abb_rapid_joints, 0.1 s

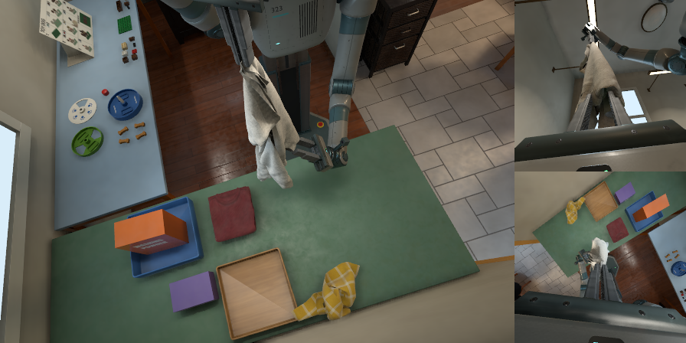R joints 156 23 -124 72 -35 108 -103, 512 -197 858, 0 0 -100, -61 -79 0, 5. L joints 10 -7 -22 84 141 -72 -105, 489 -114 415, 0 -61 79, -100 0 -1, 39. Torso joints 889. Base. Camera 906 -202 1244, -40 -6 -91, 23 96 -16
T_ROB_R: MoveAbsJ [155.6,22.6,-124.2,71.7,-34.8,108.4,-102.8], vmax, fine, tool0;
T_ROB_R: g_MoveTo 5.2;
T_ROB_L: MoveAbsJ [10.2,-6.8,-21.9,83.6,141.0,-72.2,-105.2], vmax, fine, tool0;
T_ROB_L: g_MoveTo 38.7;
Set_torso [889.1];
Set_base [0.0,0.0,0.0];

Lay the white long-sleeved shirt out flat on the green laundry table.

T_ROB_R: g_MoveTo 7.0;
T_ROB_L: MoveAbsJ [10.2,-7.9,-22.7,85.6,139.8,-69.5,-104.1], vmax, fine, tool0;
T_ROB_L: g_MoveTo 34.9;
Set_base [0.0,0.1,0.0];
